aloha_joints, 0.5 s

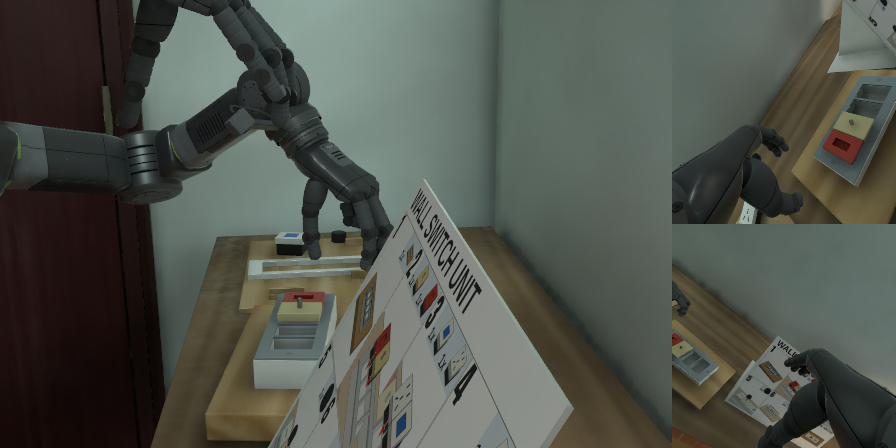R joints 134 45 -76 111 -87 102 -114, 435 -163 333, 0 0 -100, 100 0 0, 96, tips 15 -12 123, 21 106 124, 4 106 125, -13 107 122, -28 104 102. L joints 77 47 -49 103 70 -81 14, 555 195 104, -1 0 -100, -84 54 1, 61, tips 15 -9 124, 24 -85 126, 6 -85 126, -10 -40 66, -22 -39 60. Torso joints 180. Base. Camera 508 -849 422, 4 97 -26, 100 -5 -3
[1.337, 0.824, -0.854, 1.802, 1.228, -1.407, 0.247, 0.63, 0.015, -0.009, 0.124, 0.024, -0.085, 0.126, 0.006, -0.085, 0.126, -0.010, -0.040, 0.066, -0.022, -0.039, 0.060, 2.340, 0.783, -1.322, 1.935, -1.521, 1.786, -1.988, 1.00, 0.015, -0.012, 0.123, 0.021, 0.106, 0.124, 0.004, 0.106, 0.125, -0.013, 0.107, 0.122, -0.028, 0.104, 0.102, 0.180, 0.000, 0.000, 0.000]

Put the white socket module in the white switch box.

[1.388, 0.789, -0.796, 1.309, 1.508, -1.434, -0.535, 0.63, 0.015, -0.008, 0.125, 0.024, -0.085, 0.126, 0.006, -0.084, 0.126, -0.010, -0.040, 0.066, -0.021, -0.039, 0.060, 2.339, 0.783, -1.323, 1.935, -1.521, 1.786, -1.988, 1.00, 0.015, -0.012, 0.123, 0.021, 0.106, 0.124, 0.004, 0.106, 0.125, -0.013, 0.107, 0.122, -0.028, 0.104, 0.102, 0.180, 0.000, 0.000, 0.000]
